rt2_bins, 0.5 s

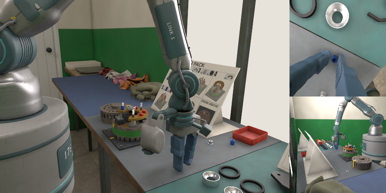R 492 -54 23, 0 0 -100, -83 -55 0, 20. Camera 328 -632 399, 10 96 -27, 99 -11 0

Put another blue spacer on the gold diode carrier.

0 129 128 122 128 128 128 199
